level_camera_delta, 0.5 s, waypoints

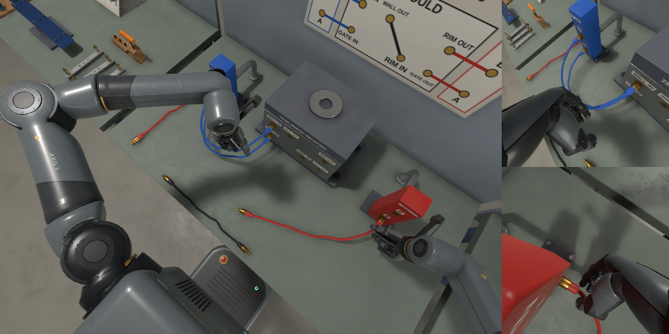R 402 805 78, -45 70 55, 54 71 -46, 19, tips 17 30 123, 25 66 125, 6 65 124, -13 41 63. L -27 675 308, 44 84 -32, 58 -53 -62, 30, tips 17 -23 123, 26 -70 124, 6 -70 124, -13 -40 67. Base. Camera 871, 0 94 34, 100 0 0

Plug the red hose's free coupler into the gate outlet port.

R494439461496496495512t500494500i501505500m500506501r500499503 L508519442510448515499t500500500i500499500m500500500r500500500 B500500500
